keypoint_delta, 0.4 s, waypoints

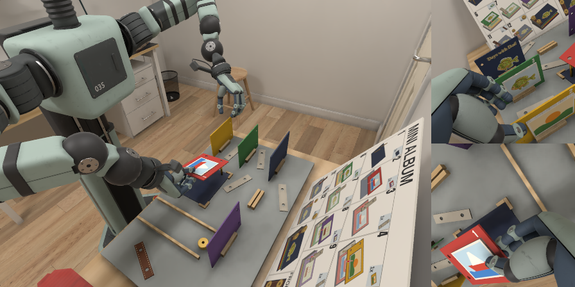R -94 438 425, 54 26 80, -4 96 -29, 1, tips 13 32 104, 18 45 105, 4 45 105, -11 44 102. L 5 410 653, -21 91 -36, -83 3 56, 30, tips 12 -18 104, 18 -61 106, 4 -61 106, -11 -61 102. Base. Camera 534, -5 63 77, 100 8 0

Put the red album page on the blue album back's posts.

R497511505505505495504496498t499510496i499494497m499497498r500499499 L500500500t500500500i500500500m500501500r500500500 B500500500
